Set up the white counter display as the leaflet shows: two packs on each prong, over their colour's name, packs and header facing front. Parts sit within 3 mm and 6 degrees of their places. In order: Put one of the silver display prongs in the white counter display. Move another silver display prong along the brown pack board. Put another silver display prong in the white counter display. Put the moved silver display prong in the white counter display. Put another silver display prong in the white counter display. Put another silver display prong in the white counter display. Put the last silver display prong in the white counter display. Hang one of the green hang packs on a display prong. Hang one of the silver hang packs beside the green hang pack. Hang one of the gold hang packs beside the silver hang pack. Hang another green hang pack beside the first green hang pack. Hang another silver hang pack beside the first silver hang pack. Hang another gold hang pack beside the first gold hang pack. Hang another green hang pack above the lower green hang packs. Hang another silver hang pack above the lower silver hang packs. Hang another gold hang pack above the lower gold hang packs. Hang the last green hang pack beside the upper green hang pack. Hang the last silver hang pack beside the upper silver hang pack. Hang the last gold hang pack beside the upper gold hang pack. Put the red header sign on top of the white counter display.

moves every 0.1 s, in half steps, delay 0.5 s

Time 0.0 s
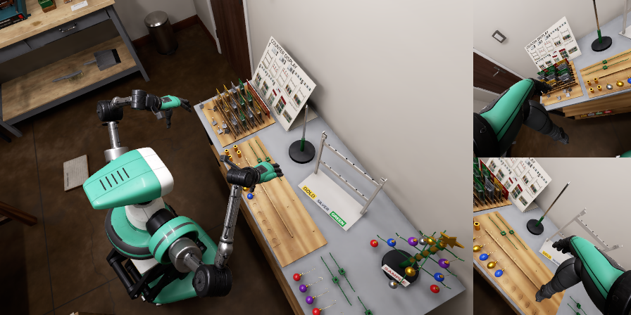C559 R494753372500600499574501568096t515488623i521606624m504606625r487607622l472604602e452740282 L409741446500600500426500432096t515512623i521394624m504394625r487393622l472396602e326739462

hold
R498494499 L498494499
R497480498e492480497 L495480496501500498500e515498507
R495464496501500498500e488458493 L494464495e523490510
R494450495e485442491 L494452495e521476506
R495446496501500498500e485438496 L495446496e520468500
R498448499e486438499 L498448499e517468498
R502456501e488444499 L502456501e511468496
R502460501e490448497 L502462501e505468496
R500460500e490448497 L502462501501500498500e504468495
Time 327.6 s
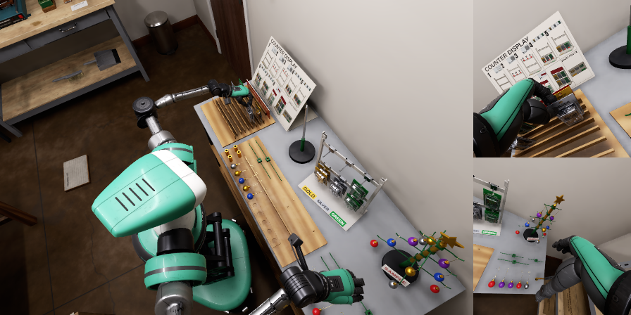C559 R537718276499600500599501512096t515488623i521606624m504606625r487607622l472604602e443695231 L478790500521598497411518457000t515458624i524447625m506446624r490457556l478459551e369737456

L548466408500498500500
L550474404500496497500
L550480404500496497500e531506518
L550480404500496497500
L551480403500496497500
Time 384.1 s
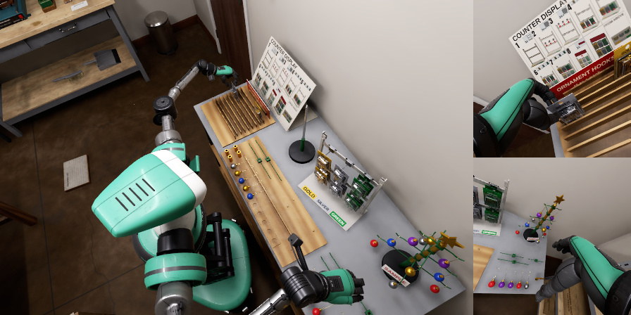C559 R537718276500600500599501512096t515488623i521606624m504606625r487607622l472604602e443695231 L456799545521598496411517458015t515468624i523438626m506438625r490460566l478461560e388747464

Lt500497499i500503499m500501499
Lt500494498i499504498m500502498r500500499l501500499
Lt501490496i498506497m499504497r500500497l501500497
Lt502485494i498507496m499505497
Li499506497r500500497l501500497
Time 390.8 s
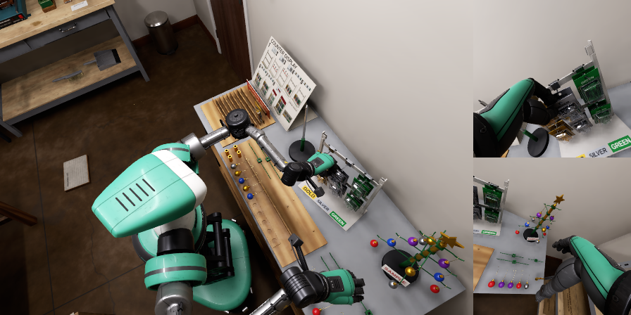C559 R537718276499600500599501512096t515488623i521606624m504606625r487607622l472604602e443695231 L559756377537592511427536441000t515460624i524448625m507448624r490457556l478458551e473735427

hold
L500500500
hold
L500500500
hold
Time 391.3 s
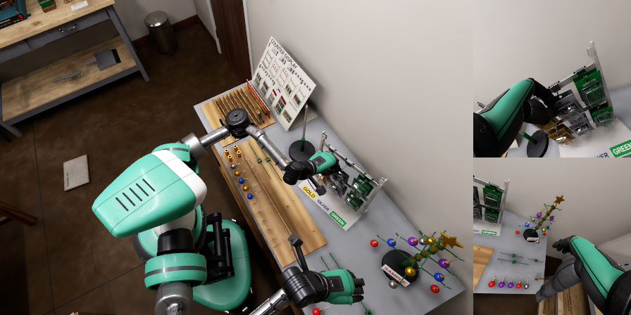C559 R537718276500600500599501512096t515488623i521606624m504606625r487607622l472604602e443695231 L559755378538592511428537441000t515460624i524448625m507448624r490457556l478458551e473735427

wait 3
Lt502488496
hold
hold
L505500506500498503500
L511500512498496507500
L514500512
L514500512
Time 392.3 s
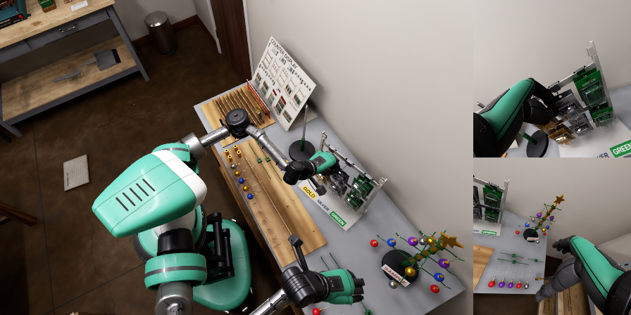C559 R537718276499600500599501512096t515488623i521606624m504606625r487607622l472604602e443695231 L560756378538592511428536441000t515460624i524448625m507448624r490457556l478458551e473735427

L512500510
L510500510
L507502507
L507502504497500503500
L506500503496500504500
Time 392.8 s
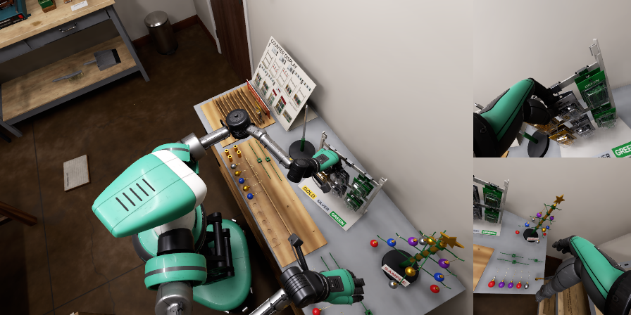C559 R537718276499600500599501512096t515488623i521606624m504606625r487607622l472604602e443695231 L562756380534593511427534440000t515460624i524448625m507448624r490457556l478458551e474735426

L503500503494500505500
L503502503494506505500
L503502503497510503500
L500500503499508501500
hold
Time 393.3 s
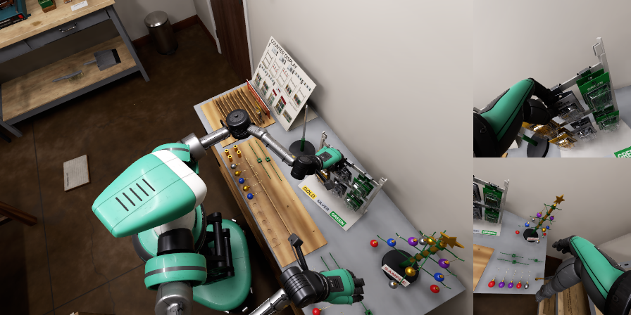C559 R537718276499600500599501512096t515488623i521606624m504606625r487607622l472604602e443695231 L565757382533594509427531439000t515460624i524448625m507448624r490457556l478458551e474735426

hold
hold
Lt500505500i500501500m500501500l501500500
Lt500507501i500501500m500501500
Lt501508501i500501500m500500499
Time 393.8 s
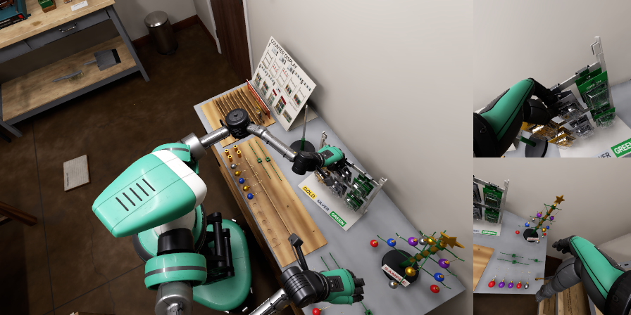C559 R537718276499600500599501512096t515488623i521606624m504606625r487607622l472604602e443695231 L565757382530595505423527442000t515460624i524448625m507448624r490457556l478458551e473736428

Lt502510501m500499500
Lt499509501i500499500m500499500
Lt498509501
Lt497509500
Lt497508500
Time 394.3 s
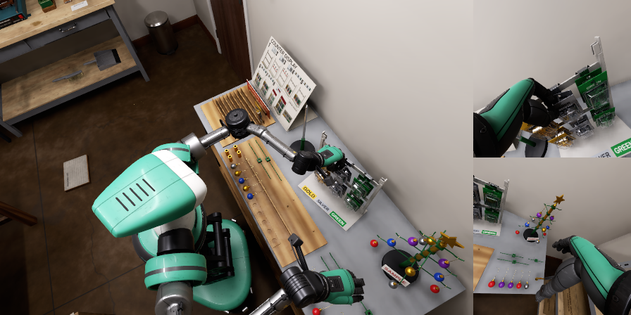C559 R537718276499600500599501512096t515488623i521606624m504606625r487607622l472604602e443695231 L565757382530595505423528442002t516466625i525449625m507449624r490457556l478458551e473736428

Lt498508499
Lt498508499
hold
hold
hold
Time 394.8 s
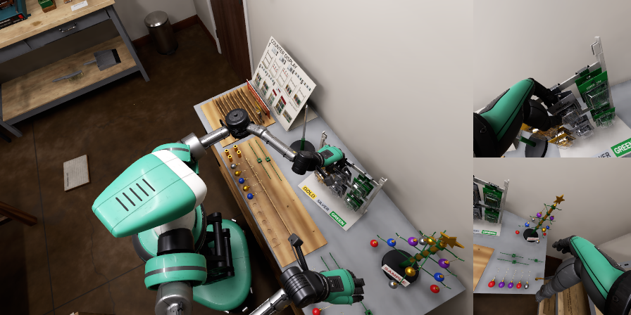C559 R537718276499600500599501512096t515488623i521606624m504606625r487607622l472604602e443695231 L565757382530595505423528442017t514480626i525448625m507448624r490457556l478458551e473736428

hold
L500492500
L499484499
L497472497t500499500
L497466497
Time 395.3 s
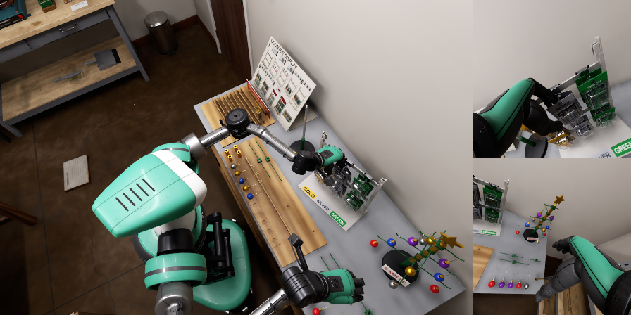C559 R537718276499600500599501512096t515488623i521606624m504606625r487607622l472604602e443695231 L565757382530595505423528442025t512488625i525448625m507448624r490457556l478458551e473736428

L497476500
hold
L500498500
hold
hold
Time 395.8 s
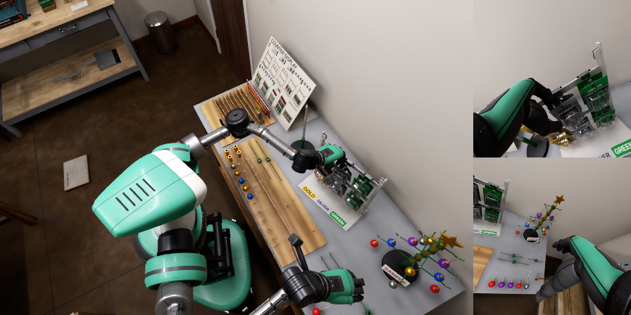C559 R537718276499600500599501512096t515488623i521606624m504606625r487607622l472604602e443695231 L565752382530595505423528442024t512487625i525448625m507448624r490457556l478458551e473734427

hold
L499496496503498500500t503488500i500484501m500484502r500503510l501502508
L497494491507498499500t503493500i500482501m500478502
L499496487511496498500t503498500i501479500m500479501e505486485
L499500484513494496500i499488499l500501502
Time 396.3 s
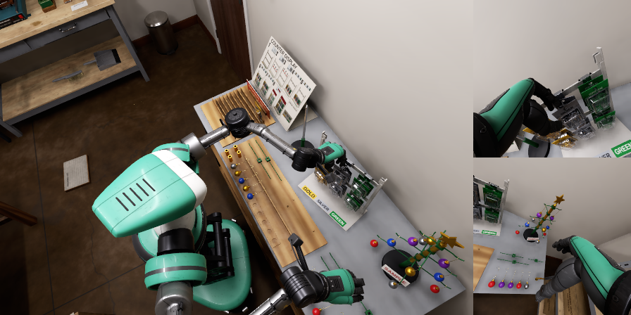C559 R537718276499600500599501512096t515488623i521606624m504606625r487607622l472604602e443695231 L565751382530595505423527442024t512487625i525448625m507448624r490457556l478458551e473733427

L496502481514494495500l500500501
L496508481514496495500l500500501
L498508483514496495500l500500501
L498510483513494496500
L498512483513494496500
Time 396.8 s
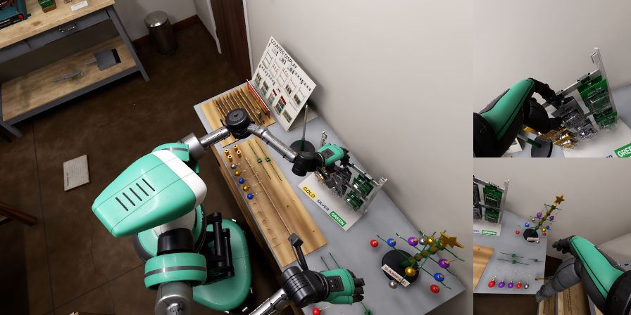C559 R537718276500600500599500512096t515488623i521606624m504606625r487607622l472604602e443694231 L564750380532594513425533442041t515482625i525426626m507424625r490460566l479461559e475731423

L498512486513496496500
L499512490510498493500
L500510497507500493500
L500510503506500495500
L501510504504500493500
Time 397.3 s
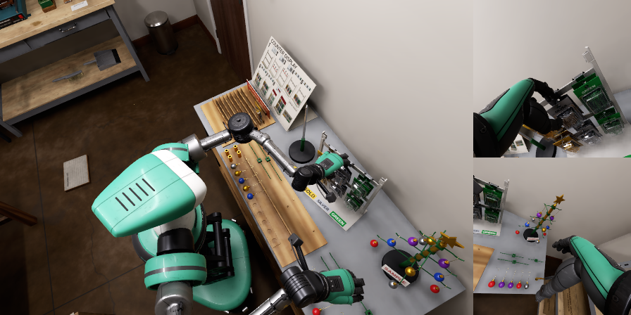C559 R537718276499600500599501512096t515488623i521606624m504606625r487607622l472604602e443694231 L564753376535590526430544444044t515483625i524424625m507423625r490460566l479461560e477731417

L504508504
L507506504
L505504506
L504502504
L504500504
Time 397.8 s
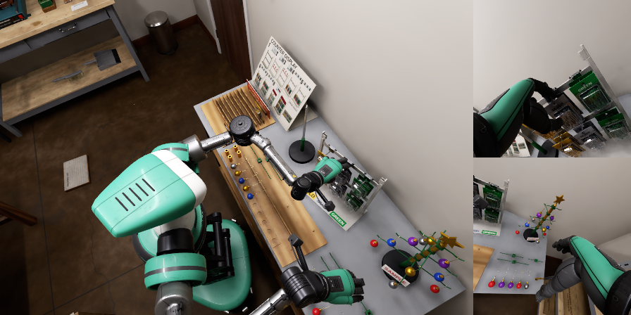C559 R537718276500600500599501512096t515488623i521606624m504606625r487607622l472604602e443694231 L564755375540585533433552447044t515483625i524424625m507423625r490460566l479461560e478733416

L504498504
L503498503
hold
hold
hold
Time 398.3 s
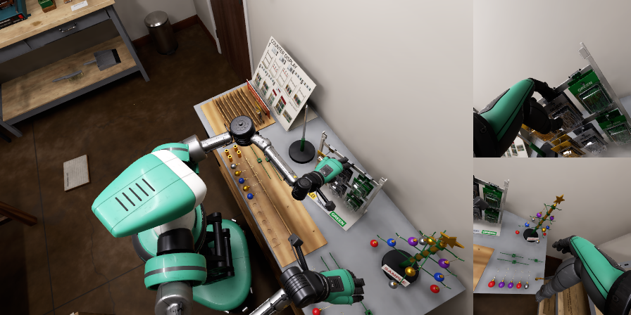C559 R537718276499600500599501512096t515488623i521606624m504606625r487607622l472604602e443694231 L566757376541585533433552447044t515483625i524424625m507423625r490460566l479461560e478733416

L499496499
L496494496
L490488493
L485486490
L478490482
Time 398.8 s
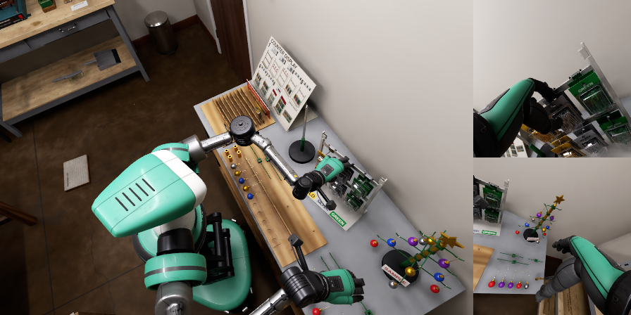C559 R537718276499600500599501512096t515488623i521606624m504606625r487607622l472604602e443694231 L566756377541585533433552447044t515483625i524424625m507423625r490460566l479461560e478734416

L471496478e502488493
L478504482e502494496
L490510493
L503510500
L507508504
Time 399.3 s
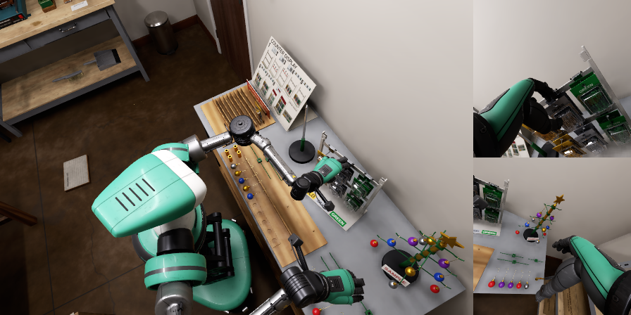C559 R537718276499600500599501512096t515488623i521606624m504606625r487607622l472604602e443694231 L563754374541585533433552447044t515483625i524424625m507423625r490460566l479461560e478733416

L505506506
L505502506
L504500504
L503500503
L503500503
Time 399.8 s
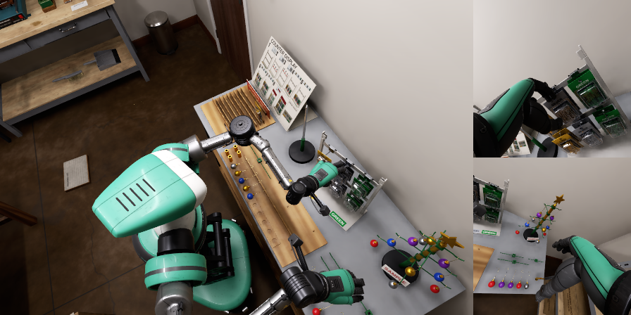C559 R537718276499600500599501512096t515488623i521606624m504606625r487607622l472604602e443695231 L561756372541585533433552447044t515483625i524424625m507423625r490460566l479461560e478733416

hold
hold
hold
L497498500
L494494497
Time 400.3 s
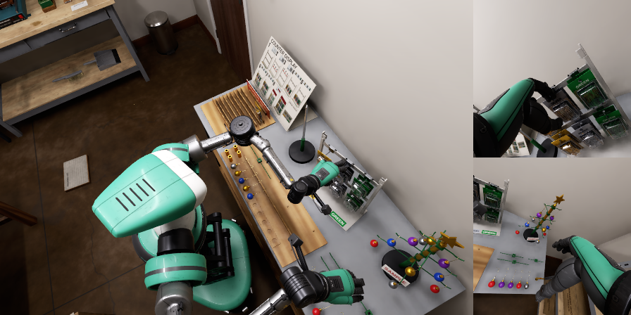C559 R537718276499600500599501512096t515488623i521606624m504606625r487607622l472604602e443695231 L562756373541585533433552447044t515483625i524424625m507423625r490460566l479461560e478733416

L489486491
L485482487
L488486490
hold
hold
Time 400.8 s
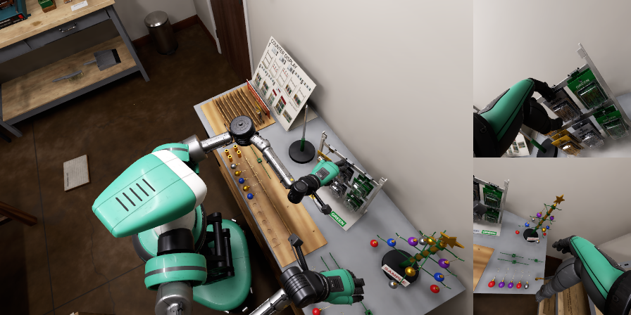C559 R537718276499600500599501512096t515488623i521606624m504606625r487607622l472604602e443695231 L562756373541585533433552447044t515483625i524424625m507423625r490460566l479461560e478733416

hold
hold
L493494496t500496500i500502500m500503500
L483490494t500491500i500508500m500508500
L469488502499502501500t500487499i500512500m500512500
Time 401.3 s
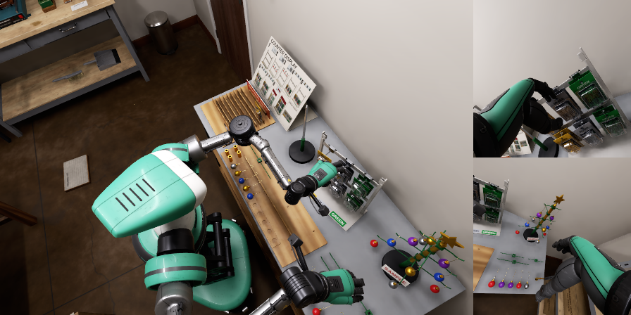C559 R537718276499600500599501512096t515488623i521606624m504606625r487607622l472604602e443695231 L559753371541585533433552447044t515483625i524424625m507423625r490460566l479461560e478732415

L454490515t500495499i500506500m500505500
L445498543497502503500t500495498m499502499r500500499l500500499e474496560
L441510566496504504500t499500500i500502500m500502500r500500501l501500500e462504579
L441516583494504505500t500499501i500504500m500504500r500500501l501500500e449510592
L443522592496504507500t500499501e439518593
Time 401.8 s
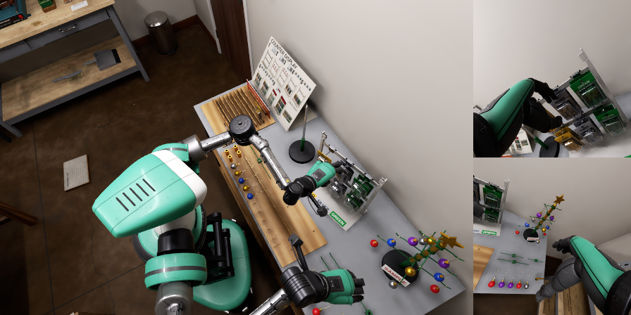C559 R537718276499600500599501512096t515488623i521606624m504606625r487607622l472604602e443695231 L556752371541585532433552447028t515475625i524431625m507431625r490460566l479461560e477731417

L446522594496504507500t500499500i500501500m500501500e426518594
L449524595493506507500t500493498i499504499m500503499r500500498l500500499e415516588
L450526593493506507500t500498500i500501500m500501500r500500499l499500500e407514579
L450524593493506507500t500494499i500503499m500503499r500500498l500500499
L450524593493506507500t501491498i500504499m499504499r500500497l500500497
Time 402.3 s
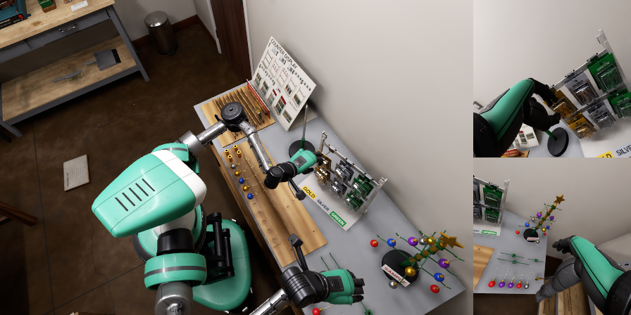C559 R537718276499600500599501512096t515488623i521606624m504606625r487607622l472604602e443695231 L541754388539588528430548448020t515471624i524437625m507436625r490460567l479461560e466733439

L452526595493504507500t500502501i500498501m500499501r500500501l500500501
L453526596493504507500i500497501
L454526595494506505500r500500502l500500502
L453526593494506505500m500499500
L453524593493506507500t500501500
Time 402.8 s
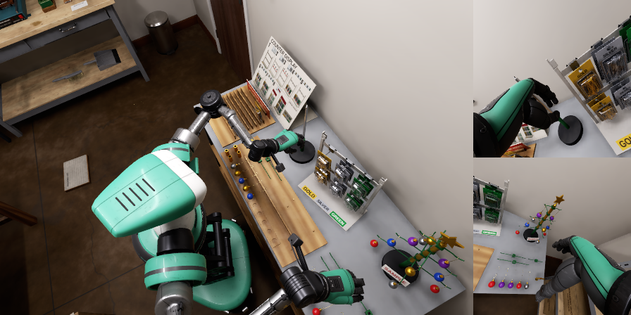C559 R537718276499600500599501512096t515488623i521606624m504606625r487607622l472604602e443695231 L526762416535592519424540449006t516462623i523441624m506440624r490460564l479461557e439738460

L453524593493506507500
L454526595493506504500
L454526595493506504500e407504483
L454526595494506505500e421506480
L456526593494506505500e437500480
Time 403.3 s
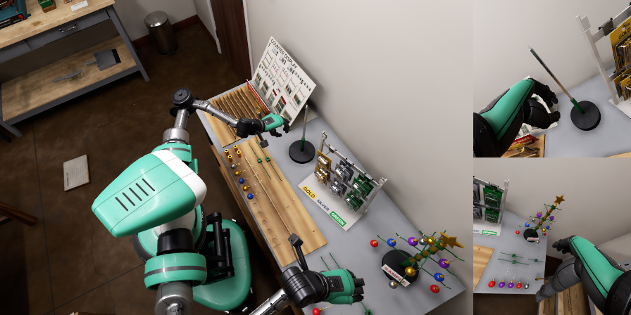C559 R537718276499600500599501512096t515488623i521606624m504606625r487607622l472604602e443695231 L515769440531594512419533451016t515469625i524438625m506437625r490460566l478461560e406740467

L453528593494504505500e448498480
L453528593494504505500e455500482
L455526592493504504500e471498486
L458530586496504504500e476498489
L461530578497504503500e489500494
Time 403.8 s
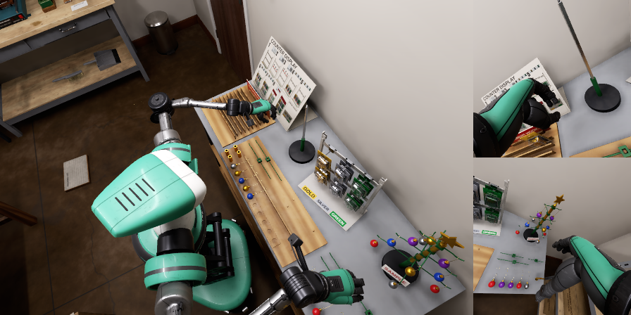C559 R537718276500600500599500512096t515488623i521606624m504606625r487607622l472604602e443694231 L502776465527596505415526454016t515469625i524438625m506437625r490460566l478461560e383740462

L470532561497504503500
L479528545
L488524525499502501500
L494518511
L497508503
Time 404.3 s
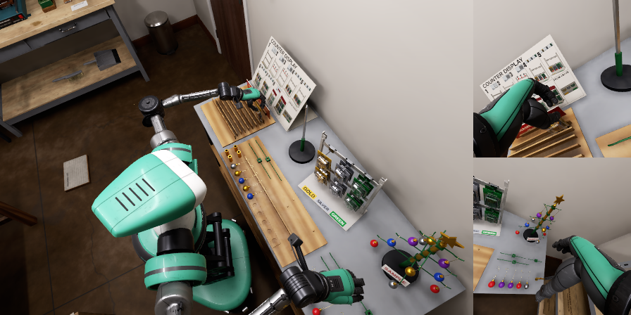C559 R537718276500600500599501512096t515488623i521606624m504606625r487607622l472604602e443695231 L490784489522597499412520456016t515469625i524438625m506437625r490460566l478461560e375740459

hold
hold
hold
hold
L510504499
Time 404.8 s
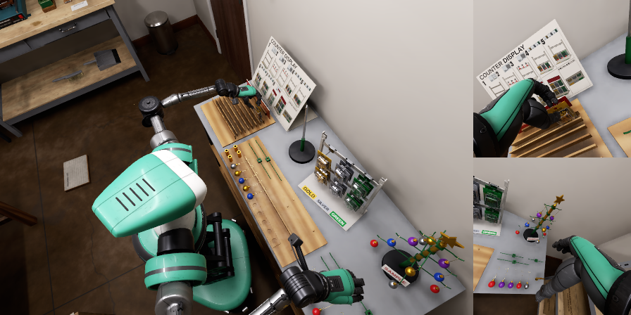C559 R537718276500600500599501512096t515488623i521606624m504606625r487607622l472604602e443695231 L487790496522598497411518458016t515469625i524438625m506437625r490460566l478461560e375740459

L520510498
L528516498
L528520501
L521524499
L511526500
L504526499
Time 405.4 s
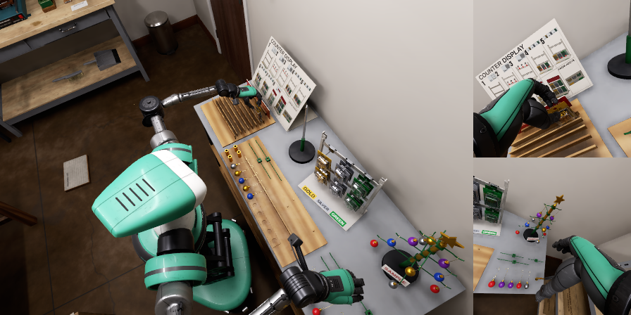C559 R537718276500600500599500512096t515488623i521606624m504606625r487607622l472604602e443695231 L490792496521598497411518458016t515469625i524438625m506437625r490460566l478461560e377740460

L501520499
L500512500
hold
hold
hold
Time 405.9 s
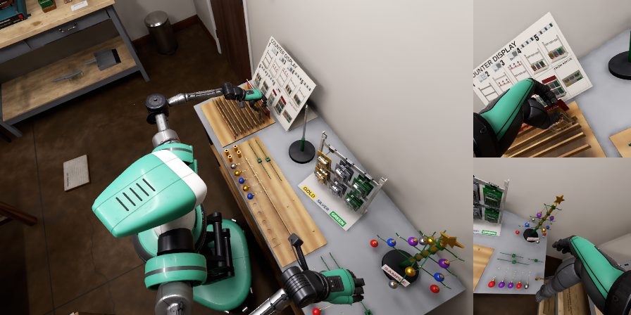C559 R537718276500600500599501512096t515488623i521606624m504606625r487607622l472604602e443695231 L494798496521598497411518458016t515469625i524438625m506437625r490460566l478461560e382740462

hold
L500500500t500494500i500505500m500505500
hold
Li500505500m500505500
Lt500495500i500505500m500505500
Lt500495500i500505500m500505500
Lt500495500i500506500m500505500
Lt500497499i500502499m500502499
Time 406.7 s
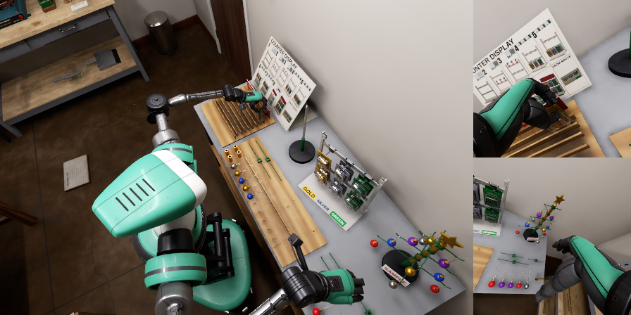C559 R537718276500600500599501512096t515488623i521606624m504606625r487607622l472604602e443695231 L494800496522598497411518458011t515466625i524440626m506440625r490460566l478461560e382740462

Lt501492497i499504498m500503498r500500499l501500499
Lt501487495i498505497m499505497r500500497l501500497
Lt501485494i498507497m499506497
Lr500500497l501500497
Lr500500497l501500497
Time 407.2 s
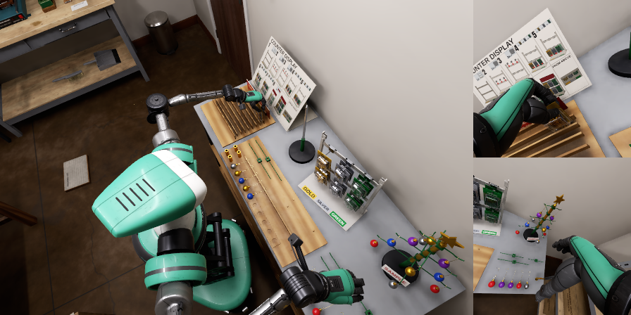C559 R537718276500600500599501512096t515488623i521606624m504606625r487607622l472604602e443695231 L494800496522598497411518458000t515461625i524447626m506447626r490460566l478461560e382740462

Lt502487495
L500498500r500500497l500500498
L500496500
L500492500r500499497l500499498
L500488500
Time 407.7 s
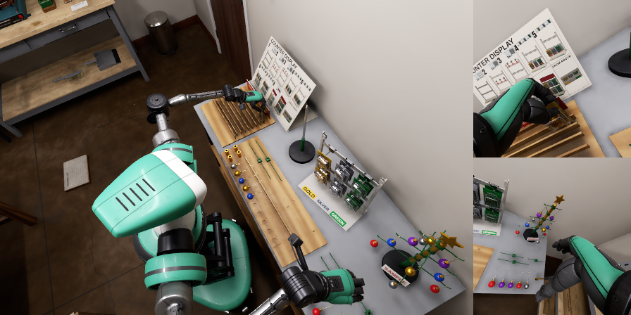C559 R537718276500600500599501512096t515488623i521606624m504606625r487607622l472604602e443695231 L494800496521598497411518458000t515458624i523447625m506447625r490460562l479461556e382740462

L500486500
L500484500t501487495r499499499l500499499
L500480500
L500474500
L500466500r500499499l500499499
